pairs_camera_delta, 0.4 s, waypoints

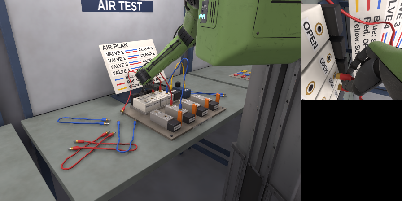R 15 -75 1193, 61 32 73, -65 -33 69, 1, tips 20 32 124, 21 64 125, 6 33 91, -12 65 122. Base. Camera 1361, 0 -92 -39

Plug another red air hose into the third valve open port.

position x=+0 y=-4 z=-1 grip=+1 thumb thumb_x=+0 thumb_y=+0 thumb_z=+0 index index_x=+0 index_y=+0 index_z=+0 middle middle_x=+0 middle_y=+0 middle_z=+0 ring ring_x=+0 ring_y=+0 ring_z=+0 | base forward=+0 left=+0 turn_left=+0.1
